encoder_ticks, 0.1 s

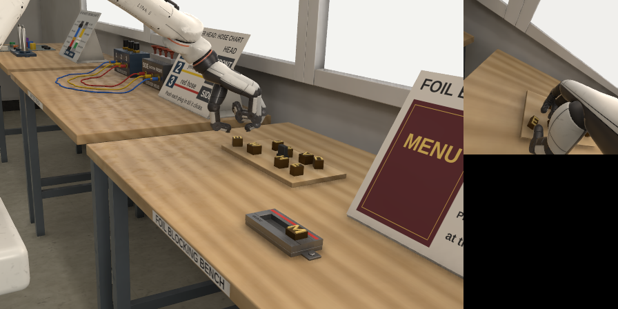R joints -22 32 85 -55 47 59, 763 189 48, 4 -2 -100, 93 -37 5, 17, tips 24 39 155, 24 94 157, 9 62 106, -14 57 93, -30 55 84. Torso joints 425. Camera 52 -937 393, 50 81 -29, 86 -52 3
1801,2408,3020,1423,2580,2717,17,24,39,155,24,94,157,9,62,106,-14,57,93,-30,55,84,425

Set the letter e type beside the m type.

1796,2426,3016,1402,2584,2762,17,24,39,155,24,94,157,9,62,106,-14,57,94,-30,55,84,425
